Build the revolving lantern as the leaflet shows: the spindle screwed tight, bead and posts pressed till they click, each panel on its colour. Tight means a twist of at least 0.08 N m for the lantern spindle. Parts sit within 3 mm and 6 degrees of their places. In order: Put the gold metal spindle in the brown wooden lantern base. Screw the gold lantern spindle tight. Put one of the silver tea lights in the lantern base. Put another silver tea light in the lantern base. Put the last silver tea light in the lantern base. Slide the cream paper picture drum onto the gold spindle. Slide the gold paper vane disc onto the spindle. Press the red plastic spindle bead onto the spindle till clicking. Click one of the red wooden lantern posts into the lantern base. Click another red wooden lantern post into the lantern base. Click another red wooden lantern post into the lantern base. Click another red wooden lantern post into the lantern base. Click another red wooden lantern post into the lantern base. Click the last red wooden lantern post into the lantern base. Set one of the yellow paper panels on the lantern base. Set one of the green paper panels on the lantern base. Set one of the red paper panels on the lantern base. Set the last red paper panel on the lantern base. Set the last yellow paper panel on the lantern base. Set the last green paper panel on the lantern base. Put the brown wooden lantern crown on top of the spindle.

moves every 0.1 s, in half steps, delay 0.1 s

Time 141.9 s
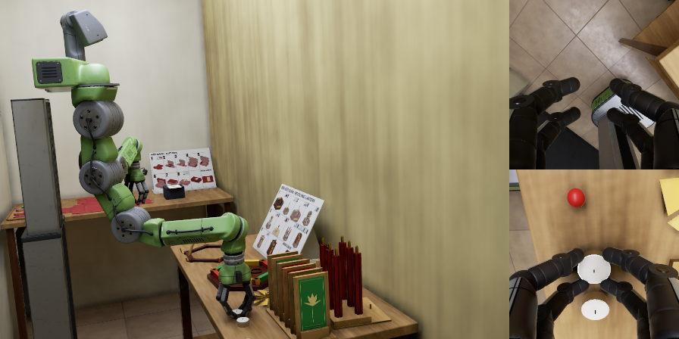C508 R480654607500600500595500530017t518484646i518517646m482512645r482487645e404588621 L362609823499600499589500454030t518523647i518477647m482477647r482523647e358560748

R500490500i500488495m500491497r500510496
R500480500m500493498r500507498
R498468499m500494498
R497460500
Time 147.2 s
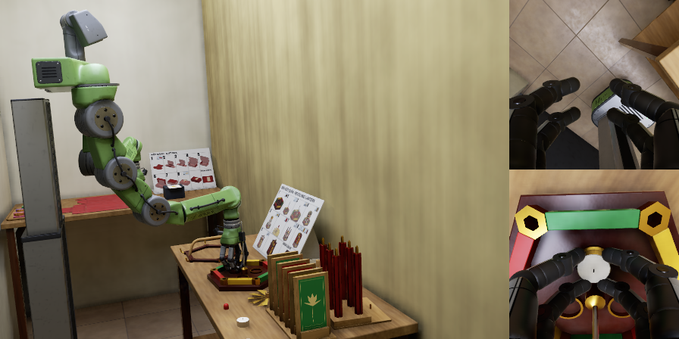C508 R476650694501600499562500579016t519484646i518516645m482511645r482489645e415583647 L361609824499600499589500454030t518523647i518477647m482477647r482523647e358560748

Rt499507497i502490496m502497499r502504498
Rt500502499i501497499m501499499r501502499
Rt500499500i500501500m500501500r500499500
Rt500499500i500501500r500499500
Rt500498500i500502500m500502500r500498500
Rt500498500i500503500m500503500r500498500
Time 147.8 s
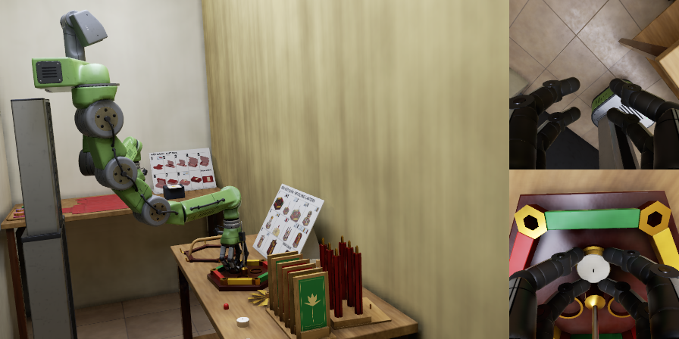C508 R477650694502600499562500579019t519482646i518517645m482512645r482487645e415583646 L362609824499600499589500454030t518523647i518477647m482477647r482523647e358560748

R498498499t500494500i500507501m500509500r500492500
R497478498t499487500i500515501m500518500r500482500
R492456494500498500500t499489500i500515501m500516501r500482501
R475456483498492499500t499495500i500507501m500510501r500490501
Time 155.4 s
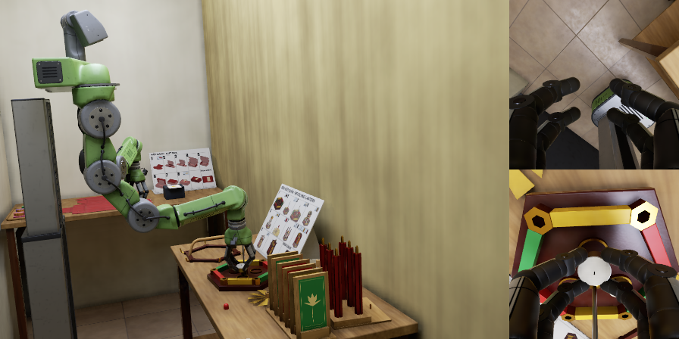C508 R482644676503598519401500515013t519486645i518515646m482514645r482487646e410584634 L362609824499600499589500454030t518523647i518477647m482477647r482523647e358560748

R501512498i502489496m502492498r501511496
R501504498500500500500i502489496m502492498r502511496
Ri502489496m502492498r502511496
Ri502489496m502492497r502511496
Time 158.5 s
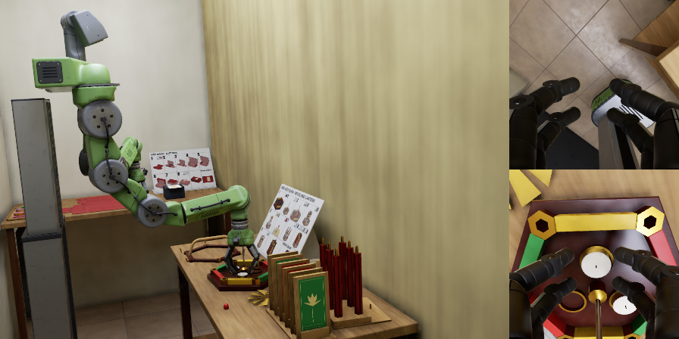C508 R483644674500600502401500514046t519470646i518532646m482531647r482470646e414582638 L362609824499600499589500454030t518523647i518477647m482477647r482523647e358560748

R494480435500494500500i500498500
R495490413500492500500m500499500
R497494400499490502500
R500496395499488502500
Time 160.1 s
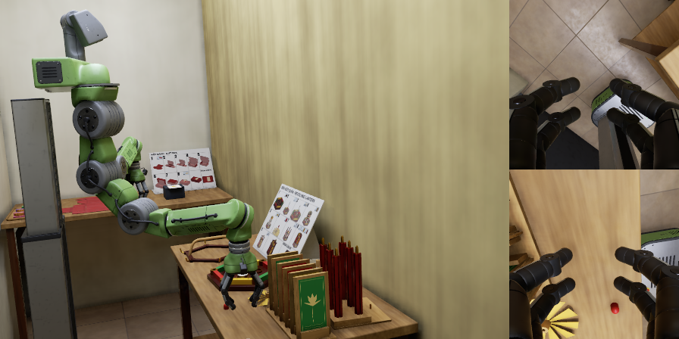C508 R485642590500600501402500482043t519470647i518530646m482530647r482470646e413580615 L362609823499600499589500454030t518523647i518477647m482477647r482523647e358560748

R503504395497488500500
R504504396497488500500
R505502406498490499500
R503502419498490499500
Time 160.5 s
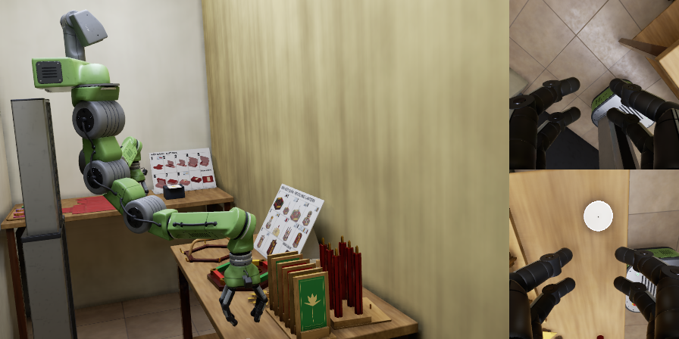C508 R486643568500600501404500474043t519470647i518530646m482530647r482470646e420577606 L362609823499600499589500454030t518523647i518477647m482477647r482523647e358560748

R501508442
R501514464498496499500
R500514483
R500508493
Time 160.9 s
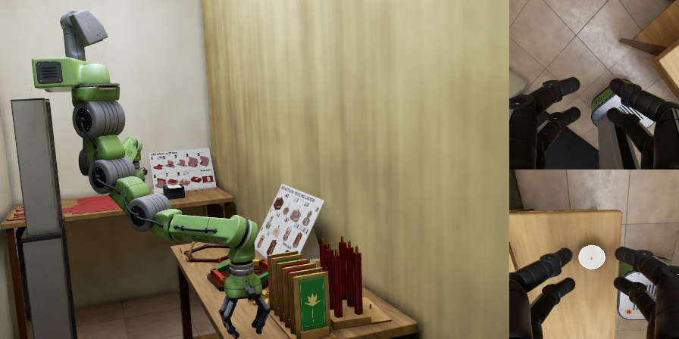C508 R487646559499600501405500470043t519470647i518530646m482530647r482470646e423575601 L362609823499600499589500454030t518523647i518477647m482477647r482523647e358560748

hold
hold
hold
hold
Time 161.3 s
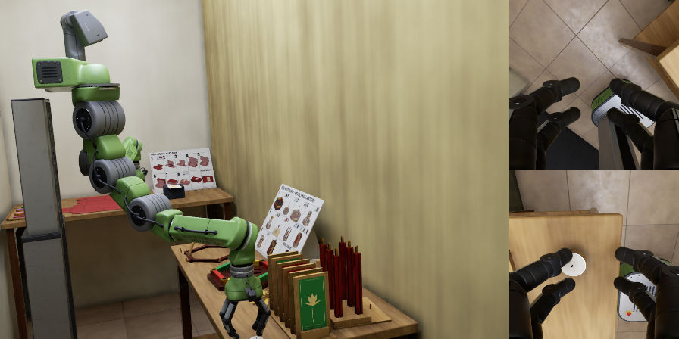C508 R487646559500600500405500470043t519470647i518530646m482530647r482470646e423575601 L362609823499600499589500454030t518523647i518477647m482477647r482523647e358560748

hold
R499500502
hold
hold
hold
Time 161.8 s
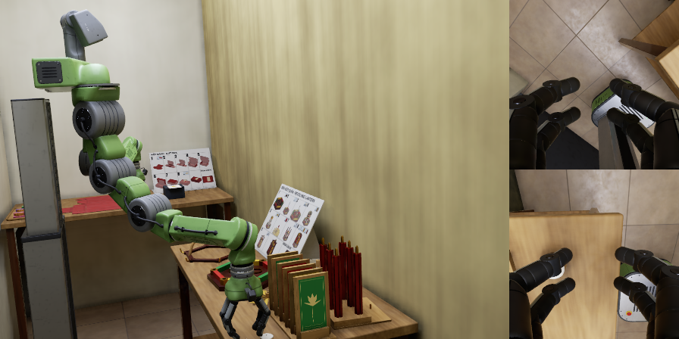C508 R487647559500600500405500470043t519470647i518530646m482530647r482470646e423575601 L362609823499600499589500454030t518523647i518477647m482477647r482523647e358560748

R505494506500514500500
R515490510500528500500
R523486516500542500500
R526486518500552500500
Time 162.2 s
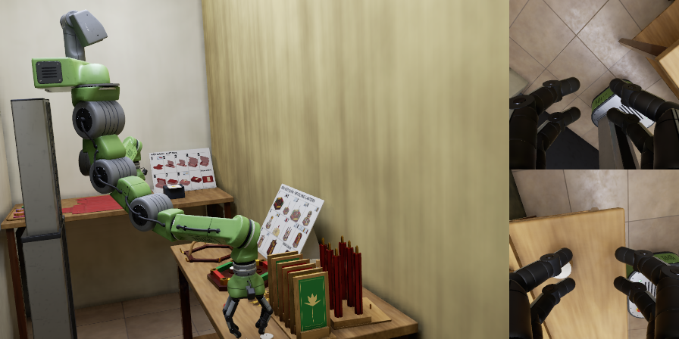C508 R490645561500600500401500488043t519470647i518530646m482530647r482470646e425574601 L362609823499600499589500454030t518523647i518477647m482477647r482523647e358560748

R530488516500558500500
R532492517500560500500
R530494516500554500500
R526498516501546498500
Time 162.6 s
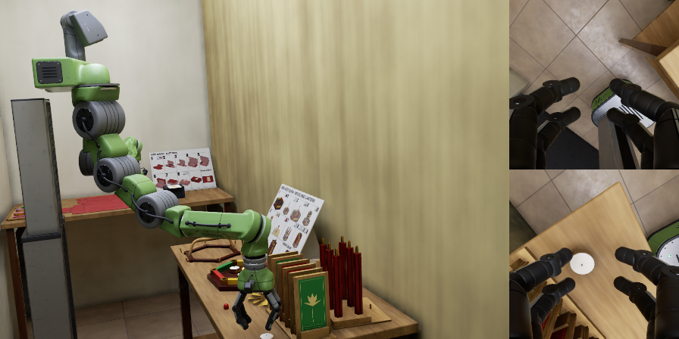C508 R497643565499600500405499530043t519470647i518530646m482530647r482470646e430573601 L362609823499600499589500454030t518523647i518477647m482477647r482523647e358560748

R516510511501532498500
R507518507500516500500
R504514505498508499500
R500510503
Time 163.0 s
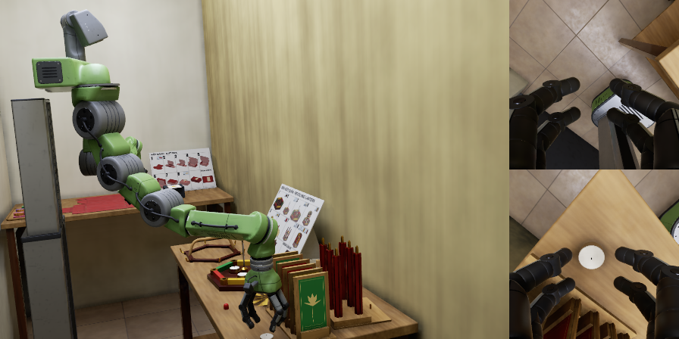C508 R500646567500600500411500545043t519470647i518530646m482530647r482470646e432572602 L362609823499600499589500454030t518523647i518477647m482477647r482523647e358560748

hold
hold
hold
R500514497t500505500i500496500m500495500r500504500
R502530497
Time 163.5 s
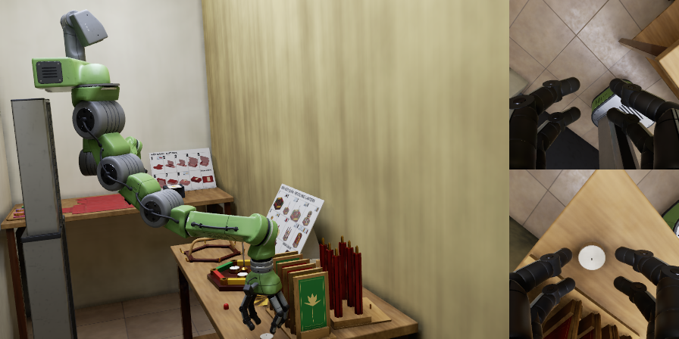C508 R500647567500600500411500546043t519470647i518530646m482530647r482470646e432572601 L362609823499600499589500454030t518523647i518477647m482477647r482523647e358560748

R502534497t500505500i500496500m500495500r500504500
R502528497t500505500i500496500m500495500r500504500
R500518497t500505500i500496500m500495500r500504500
R500508497t500505500i500496500m500495500r500504500
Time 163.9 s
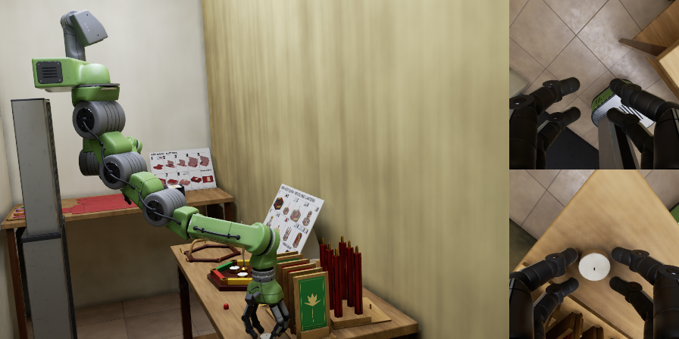C508 R501654567500600500411500546031t519478647i518525646m482523647r482475646e434572600 L362609823499600499589500454030t518523647i518477647m482477647r482523647e358560748

Rt500505500i500496500m500495500r500504500
Rt500505500i500496500m500495500r500504500
Rt500505500i500496500m500495500r500504500
Rt500505500i500496500m500495500r500504500
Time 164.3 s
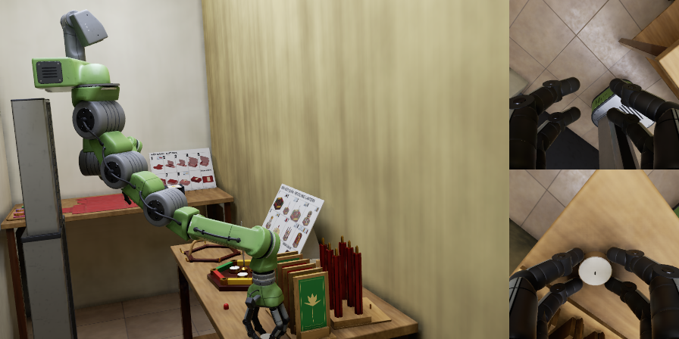C508 R501655566500600500411500546020t519484647i518520646m482518647r482480646e434572600 L362609823499600499589500454030t518523647i518477647m482477647r482523647e358560748

Rt500499500i500496501m500500499r500504501
Rt500499500i500496501r500504501
Ri500501500m500501499r500505500
Rt500503499i500498499m500498500r500502499
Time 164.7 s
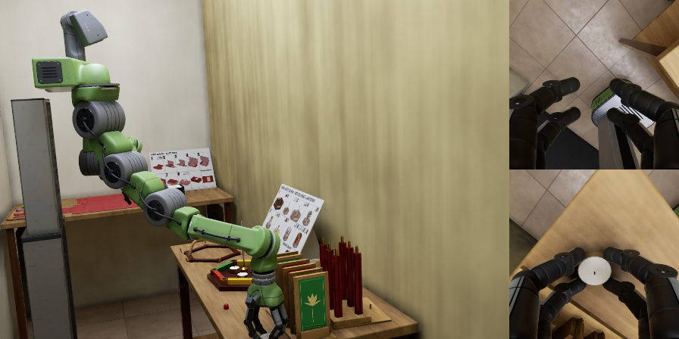C508 R501655566500600500411500546017t519484647i518517647m482518646r482484647e434572600 L362609823499600499589500454030t518523647i518477647m482477647r482523647e358560748

Rt500506498i500492497m500492498r500507497
R497498500t500509497i500486495m500487496r500511495
R497490500t500506498i500490497m500490497r500509497
R497482500m500492498r500509497
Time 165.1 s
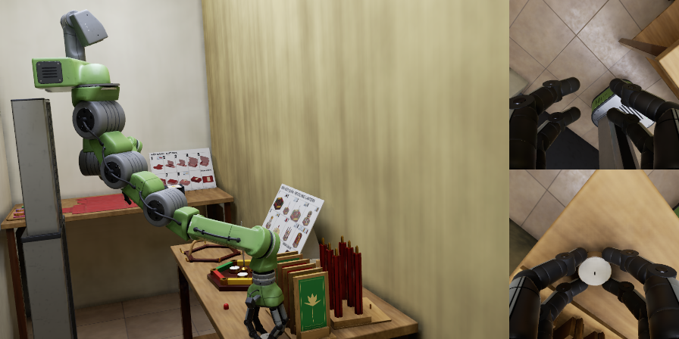C508 R501655566500600500411500546012t519487646i518515646m482515646r482486646e434572600 L362609823499600499589500454030t518523647i518477647m482477647r482523647e358560748

R497470500t499505498m500494498
R498460499i500492497
R500456497
R498460499t499505498i500491496m500493497r500509496
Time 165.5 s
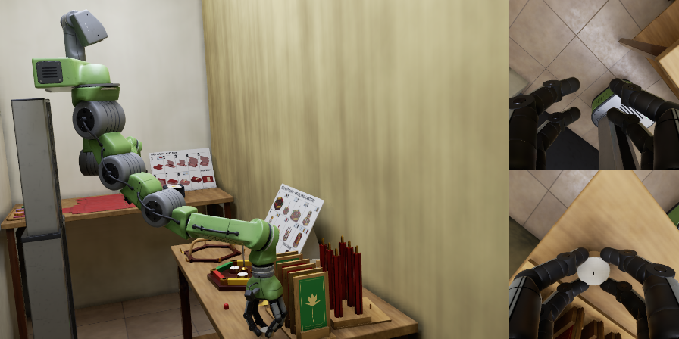C508 R501648566501600500411501546011t519487646i518515646m482514646r482486646e433572601 L362609823499600499589500454030t518523647i518477647m482477647r482523647e358560748

R497474500t499506498i500489496m500491497r500511496
R497490500502502501500t499507497i500488495m500490496
hold
hold
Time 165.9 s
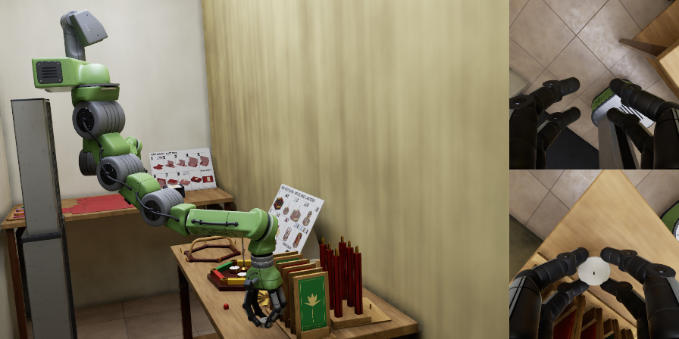C508 R500643566500600500411500546011t519487646i518515646m482514646r482487646e432572601 L362609823499600499589500454030t518523647i518477647m482477647r482523647e358560748

R488496521500488500500
R474490548500476500500
R460486572501464498500
R457484587503456500500
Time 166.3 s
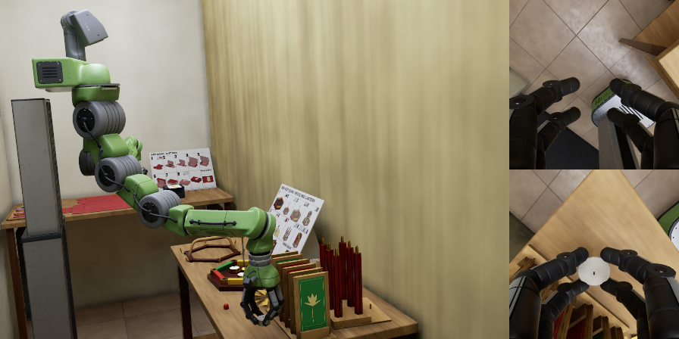C508 R497642573500600500407500536011t519487646i518515646m482514646r482487646e425576607 L362609823499600499589500454030t518523647i518477647m482477647r482523647e358560748

R457486597502450501500
R463486601502448501500
R467486606503446502500
R474486607504446501500
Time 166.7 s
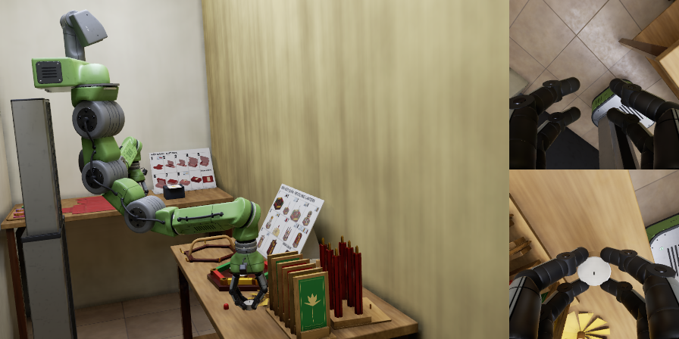C508 R488639594500600501400500500011t519487646i518515646m482514646r482487646e414580617 L361609823499600499589500454030t518523647i518477647m482477647r482523647e358560748

R482484607504444501500
R489484607503444502500
R499488609505444503500
R508494611505442503500
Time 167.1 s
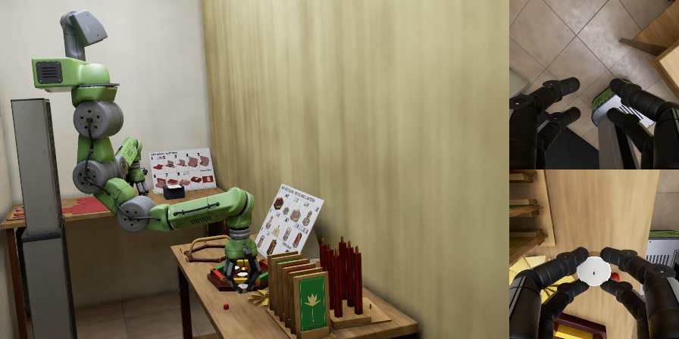C508 R485636617499600502408500460011t519487646i518515646m482514646r482487646e410580623 L361609823499600499589500454030t518523647i518477647m482477647r482523647e358560748

R514498612506442502500
R516500614506442502500
R520504611507442505500
R525508608507442505500
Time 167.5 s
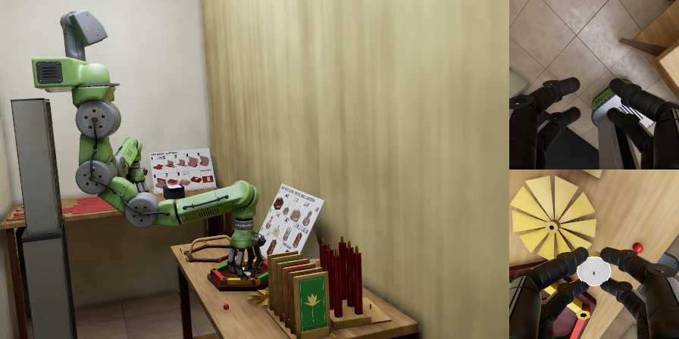C508 R488636641495600504434499425011t519487646i518515646m482514646r482487646e416577629 L362609823499600499589500454030t518523647i518477647m482477647r482523647e358560748

R533510606507440505500
R537510604505438506500
R534508602504438505500
R525510600504436505500
